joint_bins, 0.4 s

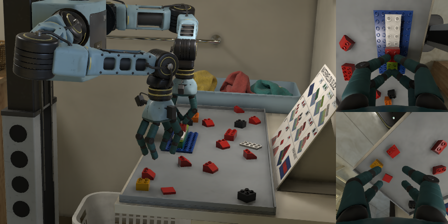R joints 35 87 -44 127 83 -84 -11, 362 -341 100, 0 0 -100, 64 77 0, 42, tips 18 -30 131, 19 29 131, -19 30 131, -19 -29 131. L joints 91 23 -103 109 -93 78 -94, 382 22 82, 0 0 -100, -100 1 0, 5, tips 18 11 129, 19 -10 130, -19 -4 129, -19 5 129. Torso joints 681. Base. Camera 553 -1675 559, -12 96 -26, 99 13 3

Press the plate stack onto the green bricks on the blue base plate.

128 128 128 128 128 128 128 97 128 128 128 128 128 128 128 128 128 128 128 128 131 141 128 137 129 129 124 0 128 128 128 128 127 130 128 127 130 128 129 130 128 128 128 128
